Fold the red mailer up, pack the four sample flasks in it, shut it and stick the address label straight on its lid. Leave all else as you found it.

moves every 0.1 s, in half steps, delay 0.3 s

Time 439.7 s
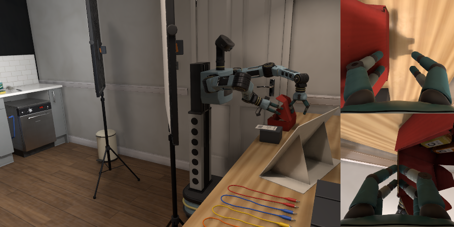C515 R673610662589540477517517597000t519496630i519508631m481508630r481496630e596554613 L708615671500600499584500446057t518537631i519463631m481463631r481537631e681551743

R502502515511530491500e546526536
R502502515511530491500
R503502517511530491500
R504502514511530491500
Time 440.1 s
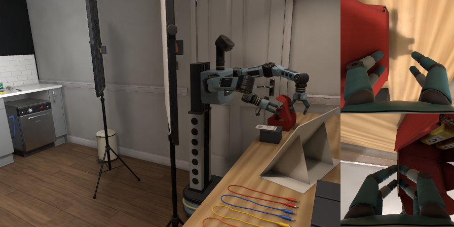C515 R673610664586538467530512594000t519496630i519508631m481508630r481496630e601558616 L708615671500600499584500446057t518537631i519463631m481463631r481537631e681551743

R505502513509530492500
R505502513509528492500
R504502511508526493500
R503502510508524493500
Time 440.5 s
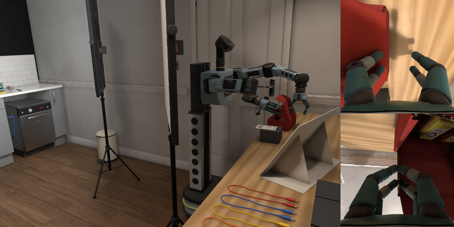C515 R674611666581537453549503587000t519496630i519508631m481508630r481496630e610564623 L708615671500600499584500446057t518537631i519463631m481463631r481537631e681552743

R502502508509520495500
R501500506505514497500
R500500504503508498500
hold
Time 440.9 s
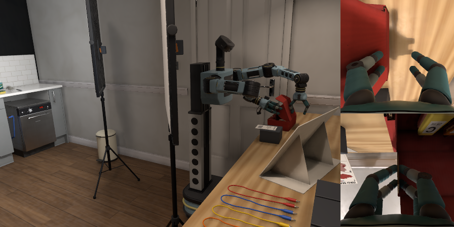C515 R674611667575536444560498580000t519496630i519508631m481508630r481496630e613567627 L708615672500600499584500446057t518537631i519463631m481463631r481537631e681552743

hold
hold
R498502501499500498500
R497504502498498497500
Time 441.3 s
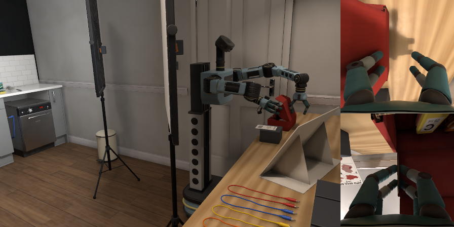C515 R675611667572536440566495575000t519496630i519508631m481508630r481496630e615569630 L708615671500600499584500446057t518537631i519463631m481463631r481537631e681552743

R495506503495498496500t500524484i500463471
R495506503494498494500
R493508504493498492500
R493508504492498491500
R491510505492498491500
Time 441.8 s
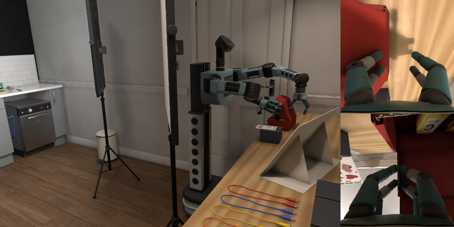C515 R675611667572534440565495576000t519496630i519508631m481508630r481496630e615570630 L708615672500600499584500446057t518537631i519463631m481463631r481537631e681552744

R491510505492496491500
R491512505492496491500
R491512505491496489500e509500516
R492512507490496490500e518480527
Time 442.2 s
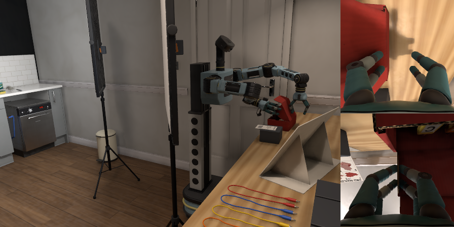C515 R674612668575528440564495577000t519496630i519508631m481508630r481496630e616570631 L708615672500600499584500446057t518537631i519463631m481463631r481537631e681552743

R492512507490498490500e530452545
R492512507491498492500e530444552
R493512504492498491500e528448556
R494510501492498491500e522458554
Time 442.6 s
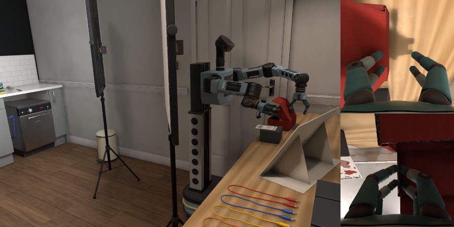C515 R672614669578519440562496579000t519496630i519508631m481508630r481496630e619568636 L708615671500600499584500446057t518537631i519463631m481463631r481537631e681552743

R494510501493498492500e518464552
R494510501494500494500e515472547
R496508500495500496500e511478540
R495506499495500496500e508488530
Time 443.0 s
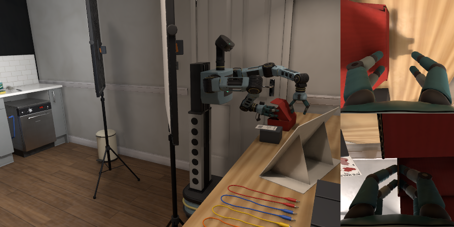C515 R672616669579512440560496580000t519496630i519508631m481508630r481496630e623562643 L708615672500600499584500446057t518537631i519463631m481463631r481537631e681552743

hold
R499502498500500500500
hold
hold
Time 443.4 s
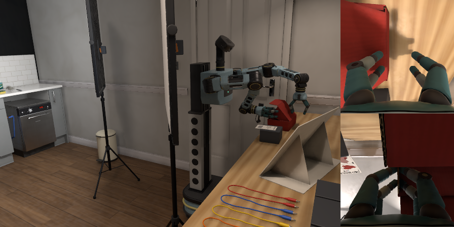C515 R671617670580506440560497580000t519496630i519508631m481508630r481496630e625558650 L708615672500600499584500446057t518537631i519463631m481463631r481537631e681552743

L495488503501502502500t500503500i500497500m500498500r500502500
L495476507503504505500t500512500i500488500m500488500r500512500
L493466511504506507500
L492462514507508508500
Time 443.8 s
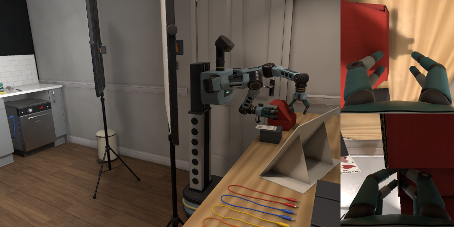C515 R671617670580506440560497580000t519496630i519508631m481508630r481496630e625557651 L708615672500600499584500446057t518537631i519463631m481463631r481537631e681552743

L492460514507508508500
L491462512507506508500
hold
L495488503
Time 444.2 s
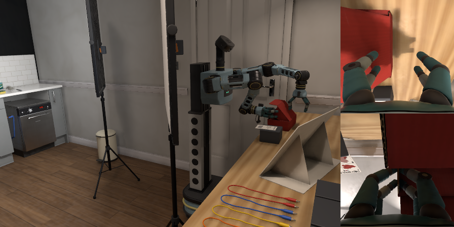C515 R671617670580506440560497580000t519496630i519508631m481508630r481496630e625557651 L707609674495600502582505443080t518548631i519452631m481452631r481548632e681550744

hold
hold
L498498501
hold
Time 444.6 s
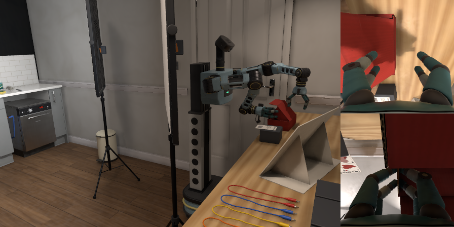C515 R671617670580506440560497580000t519496630i519508631m481508630r481496630e625557651 L706606675493600504581508442081t518548631i519452631m481452631r481549631e680549743

L496492505501500502500t500510500i500490500m500490500r500510500
L488480511503500505500
Rt500524485i500463470m500464471r500534473 L483470519505500509500
L479466524509500511500
L475470528510500513500
L471480533510500513500
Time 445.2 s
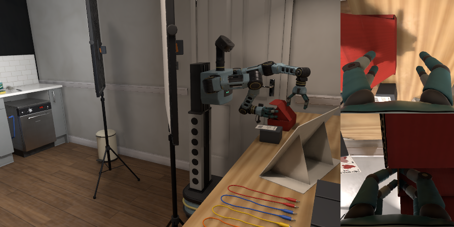C515 R671617670580506440560497580000t519496630i519508631m481508630r481496630e625557651 L705604676491600505581510442097t518557631i519444631m481444632r481556632e680548744

L465490536510500513500
L459498537511500515500
L457502537511500515500e508494521
L459506533511500515500
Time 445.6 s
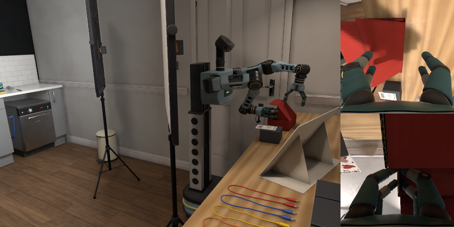C515 R671617670580506440560497580000t519496630i519508630m481508630r481496630e625557651 L702600680486599509580517443100t518558631i519442631m481442631r481558632e681547746

L462512531510500513500
L468520525510500513500
L476520518508500509500
L484514509
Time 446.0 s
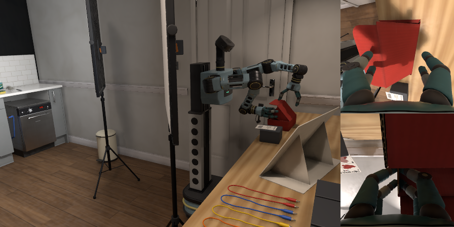C515 R671617670580506440560497580000t519496630i519508630m481508630r481496630e625557651 L695600686478597514579526444100t518558631i519442631m481442631r481558632e682545751

L493506504502500503500
hold
hold
hold
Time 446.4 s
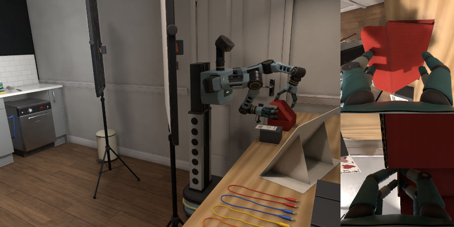C515 R671617670580506440560497580000t519496630i519508630m481508630r481496630e625557651 L691603690473594519577533445100t518558631i519442631m481442631r481558632e683547753

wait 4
L497502499
L497506499503500501500
L496512500504500502500
L496514500503500505500
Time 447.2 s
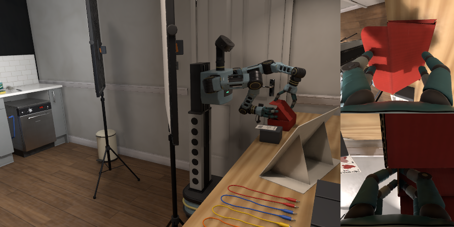C515 R671617670580506440560497580000t519496630i519508630m481508630r481496630e625557651 L691603690472594519577534445100t518558631i519442631m481442631r481558632e683547753

L495516503503500505500
L495516503503500505500
L496514500505500504500
R499500498 L496514500506500506500
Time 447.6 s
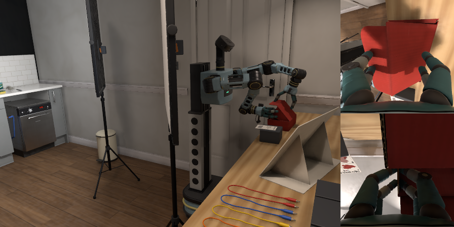C515 R671617670580506440560497580000t519496630i519508630m481508630r481496630e625557651 L691605690470593521576537446100t518558631i519442631m481442631r481558632e683548751

L496512500506500506500
L497512499503500505500
L497510499503500505500
L497508499
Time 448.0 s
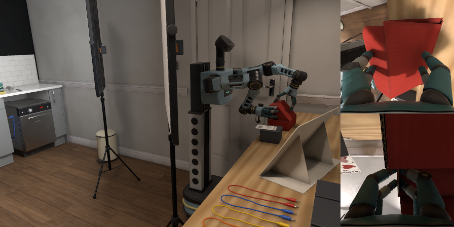C515 R671617670580506440560497580000t519496630i519508630m481508630r481496630e625557651 L690607691467591523575540447100t518558631i519442631m481441631r481558632e683550750

L497506499504500502500
hold
hold
Li500500501m500501500
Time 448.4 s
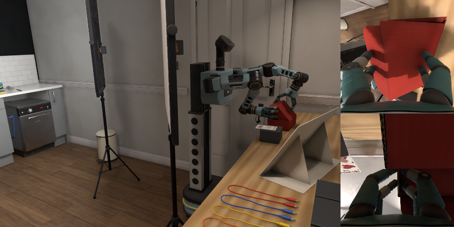C515 R671617670580506440560497580000t519496630i519508630m481508630r481496630e625557651 L690609691464590525573544448101t518558631i519441631m481441631r481558632e683552748

Rt500523486i500463469
hold
Lm500501500
hold
Li500502500
Lm500502500
Rt500521487i500465473m500466475r500531477
Rt500510495i500482490m500483491r500516491 Li500502500
Rt500499500i500501500m500501500r500499500
Rt500498500i500503500m500503500r500497500
Rt500496500i500504500m500504500r500496500 Lm500501501
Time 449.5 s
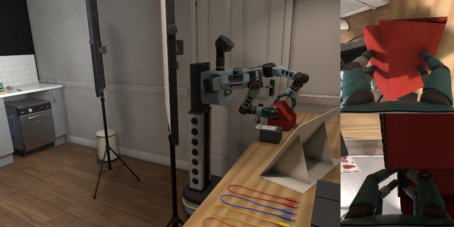C515 R671617670580506440560497580000t519495631i519508630m481508630r481495630e625557651 L690609691463589526573545448101t518558631i519441631m481441630r481558632e683552747

Rt500487500i500512500m500512500r500487500 Li500502501
Rt500485499i500510500m500512500r500487500
Rt500489499i500507500m500506500r500490500 Li500503501m500502501
Rt500497500r500496500
